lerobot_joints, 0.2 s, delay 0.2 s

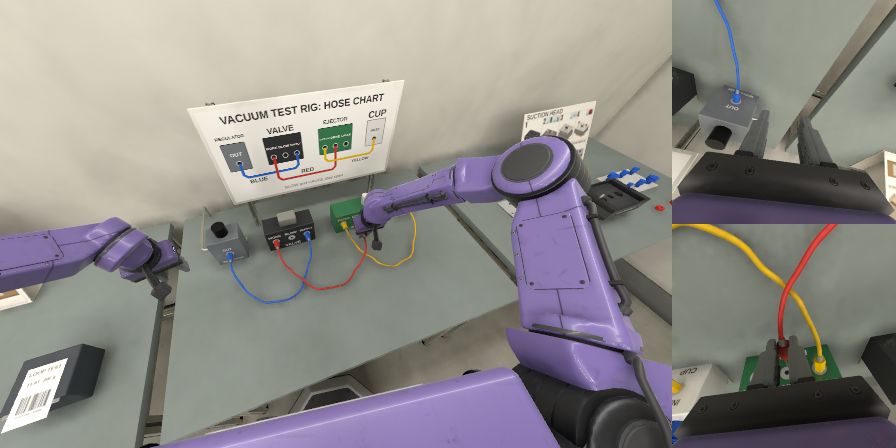R joints 114 23 29 92 -71 -35 60, 588 -194 59, 31 4 -95, -14 99 0, 17. L joints 158 46 4 124 83 49 -123, 470 343 179, 29 10 -95, -34 94 0, 40. Torso joints 806. Base. Head -10 50. Camera 126 -13 697, 63 -11 -77, -18 -98 0
{"right_j1.pos": 114.1, "right_j2.pos": 23.0, "right_j3.pos": 29.4, "right_j4.pos": 91.6, "right_j5.pos": -70.6, "right_j6.pos": -34.9, "right_j7.pos": 60.1, "right_grip.pos": 18, "left_j1.pos": 157.8, "left_j2.pos": 45.7, "left_j3.pos": 4.1, "left_j4.pos": 123.8, "left_j5.pos": 82.6, "left_j6.pos": 49.0, "left_j7.pos": -122.9, "left_grip.pos": 43, "t1.pos": 806.3, "forward.pos": 0.0, "left.pos": 0.0, "turn_left.pos": 0.0, "pan.pos": -10.2, "tilt.pos": 50.4}

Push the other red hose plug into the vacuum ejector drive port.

{"right_j1.pos": 111.9, "right_j2.pos": 24.0, "right_j3.pos": 31.8, "right_j4.pos": 87.5, "right_j5.pos": -66.1, "right_j6.pos": -37.6, "right_j7.pos": 54.5, "right_grip.pos": 0, "left_j1.pos": 157.8, "left_j2.pos": 45.8, "left_j3.pos": 4.1, "left_j4.pos": 123.8, "left_j5.pos": 82.6, "left_j6.pos": 49.0, "left_j7.pos": -122.9, "left_grip.pos": 43, "t1.pos": 806.3, "forward.pos": 0.0, "left.pos": 0.0, "turn_left.pos": 0.0, "pan.pos": -10.3, "tilt.pos": 50.3}
